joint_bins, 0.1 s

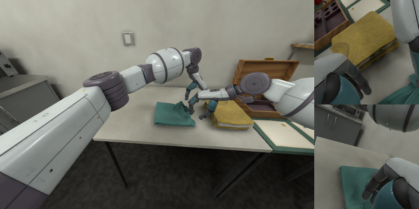R joints 113 66 -75 114 103 -49 -12, 692 -179 92, -1 24 -97, 56 81 19, 30, tips 21 33 153, 30 83 154, 6 84 154. L joints 124 1 -78 55 94 -83 -38, 846 -182 87, 0 31 -95, 2 95 31, 31, tips 21 -32 153, 30 -83 155, 6 -83 155. Torso joints 278. Base. Head 3 35. Camera 267 4 443, 82 4 -58, 5 -100 0

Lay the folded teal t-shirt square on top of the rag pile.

129 128 127 130 122 128 135 74 128 125 128 128 131 128 128 131 128 128 129 129 129 129 128 126 72 128 130 128 128 126 128 128 126 128 128 128 128 128 128 128
